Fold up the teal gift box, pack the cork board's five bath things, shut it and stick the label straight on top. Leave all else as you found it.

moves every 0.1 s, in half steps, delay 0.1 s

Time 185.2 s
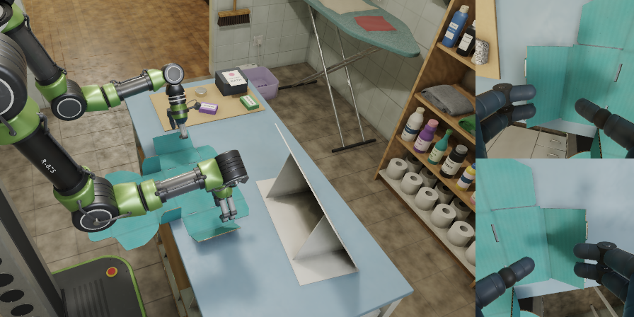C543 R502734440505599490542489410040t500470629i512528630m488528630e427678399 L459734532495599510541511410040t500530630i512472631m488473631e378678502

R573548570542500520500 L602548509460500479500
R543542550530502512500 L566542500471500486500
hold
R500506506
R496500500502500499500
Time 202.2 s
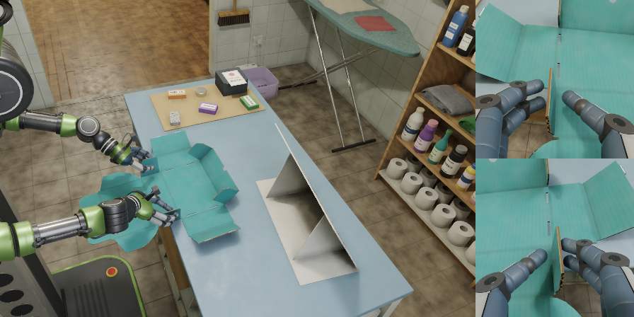C543 R460741442568567531542500409015t500483646i512514647m488516647e365670363 L434741496568567531542500409018t500517645i512479646m488483647e311671482

Rt500505500i500494500m500495500 Lt500495500i500504500m500505500
Rt500505500i500494500m500495500 Lt500495500i500504500m500505500
Rt500505500i500494500m500495500 Lt500495500i500504500m500505500
Rt500505500i500496499m500495500 Lt500495500i500504500m500505500
Rt500500499i500499499m500495500 Lt500495500i500504500m500505500
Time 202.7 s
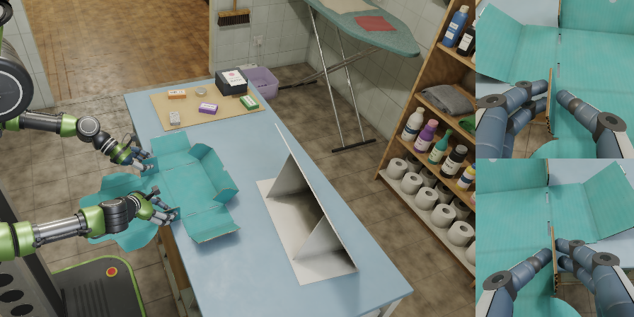C543 R460741442568567531542500409002t500489646i512507648m488510647e365670363 L434741496568567531542500409005t500510645i512485646m488489647e311671482

Rt500503499i500496498m500499499 Li500504501m500506500
Rt500514493i500486494m500491495 Lt500500499i500504501m500501500
Rt500526486i500478489m500483490 Lt500501499i500505500
Rt500531480i500473485m500478487 Li500503500m500500499
R500500500t500529481 Lt500486494i500509496m500512495
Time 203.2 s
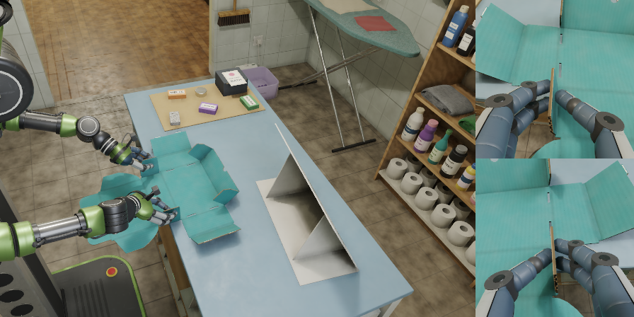C543 R460741442568567531542500409000t500492645i512506647m488506645e365670363 L434741496568567531542500409001t500509645i512490647m488492647e311671482

Rm500479488 Lt500474486i500517491m500521490
R501498502499498503500 L502498499499500503500t500468480i500523487m500526486
R506494509493498516500 L511494500492500514500
R512488515486498531500 L520488503486500529500t500471481i500523487
R523484521478500547500 L531484507477500546500
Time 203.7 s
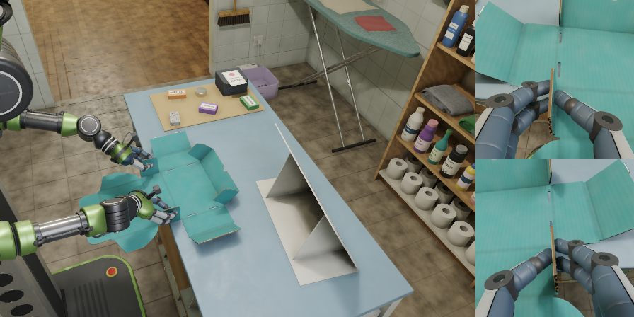C543 R460741443565570530542500409000t500492644i512506647m488506645e365671363 L435741496565570529542500409000t500505644i512491646m488493647e312671482

R531484524471500558500 L539484511472500560500m500526485
R538486530465500570500 L547486511466500571500
R541488533462500577500 L553488514462500579500
R547492533459502583500 L555494519459498583500i500521490m500528484
R553498531458502585500i500476487m500476487 L554500524460498584500
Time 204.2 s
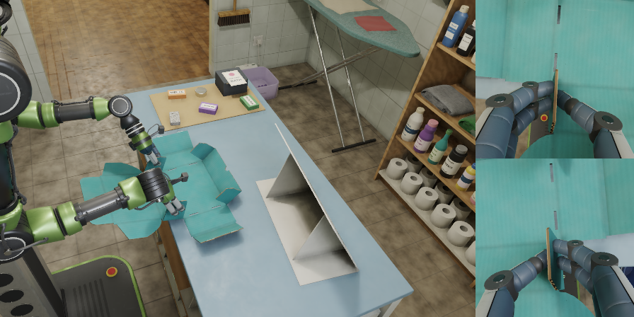C543 R466739448527595513542500409000t500492645i512504646m488507646e382679376 L443739497527595512541499409000t500506644i512492645m488492647e333679483

R554506528457500588500 L553506526459500587500
R552514523459500583500 L551514525459500583500
R547518516471500558500 L544520524469500559500i500519490m500529483
R538524509485500532500 L532524522
R526524505 L522526517494500511500
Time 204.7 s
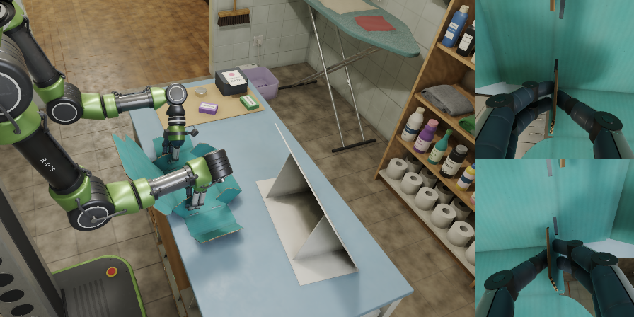C543 R477741452473595487542499409000t500492644i512505646m488507645e423679401 L453741502472595487542500409000t500506644i512492645m488492646e379679497

R518524502 L514526514
R515526500 L511528513
R515528500 L511530513
L508526510t500472482i500521489m500527486
Rt500527483i500473485m500478489
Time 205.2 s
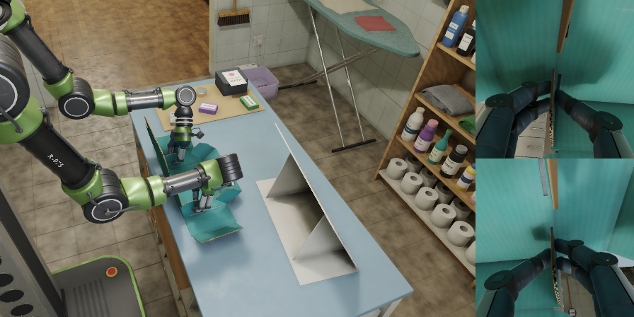C543 R480745452472595486542500409000t500493644i512506647m488506645e428677403 L455745505471595486542500409000t500505644i512491646m488493646e384677500

Li500523488
hold
R496504500i500472483
hold
Rt500526484i500473484m500480490 L499508498
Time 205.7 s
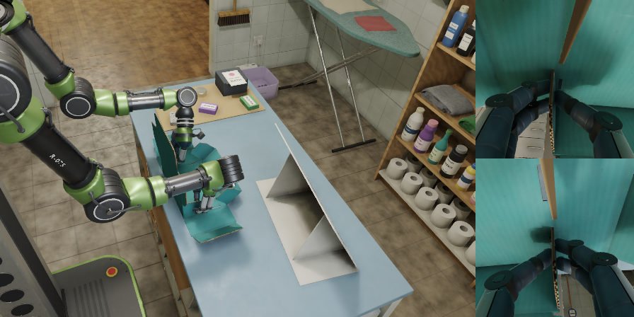C543 R481745452472595486542500409000t500493644i512506648m488506645e429677404 L456746505471595486542500409000t500505644i512490647m488493646e385677500

Rt500513494i500486494m500490496
Rt500499500i500500501m500499500
Rt500498500i500502500m500501500
Rt500497500i500503500m500503500
Rt500497500i500504499m500504500
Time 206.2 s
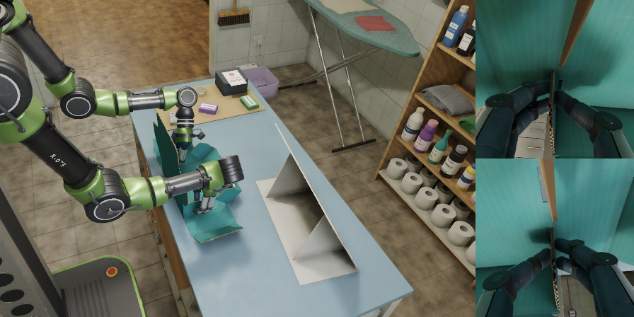C543 R481746452472595487542500409001t500490645i512508649m488508645e429677404 L456746506471595486542500409000t500505644i512490647m488493646e385677500

Rt500491500i500512499m500510501
Rt500484500i500517498m500517501
Rt500487501m500514501
Rt500491501
Ri500503500 Lt500473483i500524487
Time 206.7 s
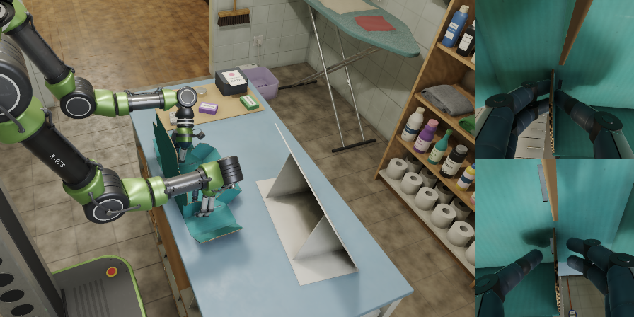C543 R480746452472595487542500409031t500476645i512524646m488523646e428677403 L456746506471595486542500409000t500505644i512490647m488493646e385677500

hold
hold
R505474502
R518432508
R530414510504518509500
R535424508509546522500t500499500i500501500m500501500
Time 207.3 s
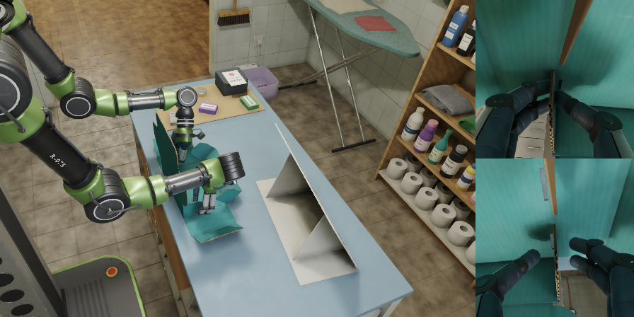C543 R482740453472595487542500409034t500474646i512525647m488525646e429677404 L456746506471595486542500409000t500505644i512490647m488493646e385677500

R534450500513572534500t500494500i500506500m500506500
R535462495515584539500t500497500i500502500m500502500
R533466491516588541500t500492500i500508500m500509500
R531466492517588543500t500491500i500508500m500509500
R531468490517588543500i500509500m500509500
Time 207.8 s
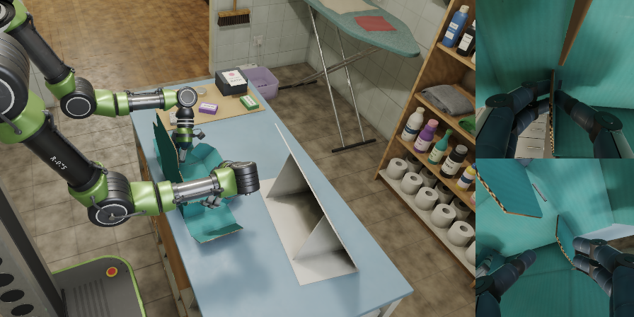C543 R489730454451585517490514401045t500468646i512530647m488530646e433676400 L456746505471595486542500409000t500505644i512490647m488493646e385677500

R529470491516588541500t500492500i500508500m500508500
R529478486516588541500t500494500i500507500m500506500
R528490483518590540500t500493500i500507500m500507500
R519506477518590540500t500493500i500508500m500508500 Li500525486
R506524478516590541500t500492500
